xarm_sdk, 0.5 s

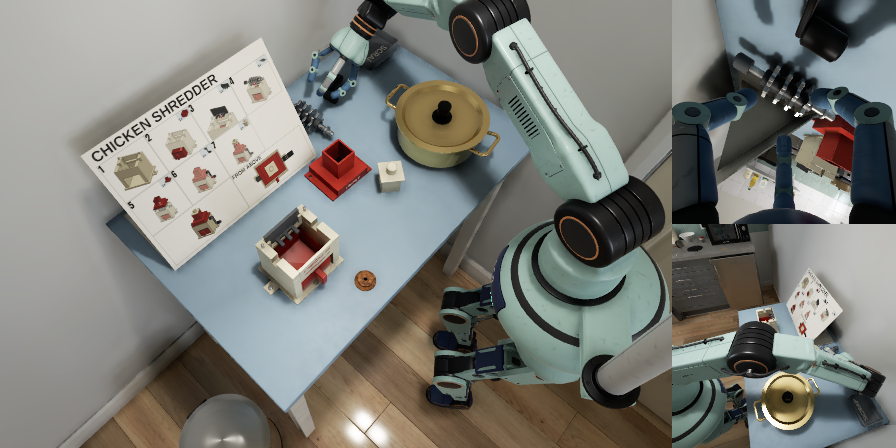R 536 -362 81, 47 53 -70, -81 57 -11, 60, tips 0 -38 147, 33 19 146, -33 19 146. Base. Camera 318 470 961, 11 -47 -88, -98 -21 0
arm.set_servo_cartesian([536.2, -362.1, 81.3, -171.3, 44.6, -118.9])
arm.set_gripper_position(359)
arm.move_thumb(0.0, -38.2, 146.9)
arm.move_index(32.7, 18.7, 146.5)
arm.move_middle(-33.0, 19.1, 146.4)
base.move(0.0, 0.0, 0.0)

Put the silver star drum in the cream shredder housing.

arm.set_servo_cartesian([548.3, -353.8, 70.2, -170.6, 45.0, -120.0])
arm.set_gripper_position(360)
arm.move_index(32.8, 18.7, 146.4)
arm.move_middle(-32.5, 19.2, 146.3)
base.move(0.1, 0.1, 0.0)
